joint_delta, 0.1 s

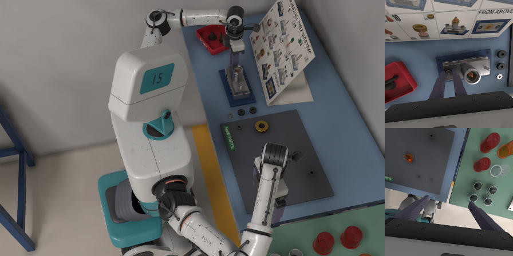R joints 137 66 -98 116 124 -112 56, 320 -300 173, 0 0 -100, 0 -100 0, 128. L joints 117 59 -106 88 -76 98 21, 481 372 64, 0 0 -100, -12 -99 0, 22. Torso joints 206. Base. Camera -43 -844 1425, 15 57 -81, 95 -32 -4

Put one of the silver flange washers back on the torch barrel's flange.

R499501499502499501500500 L504501483504502487500492 T501 B500500500
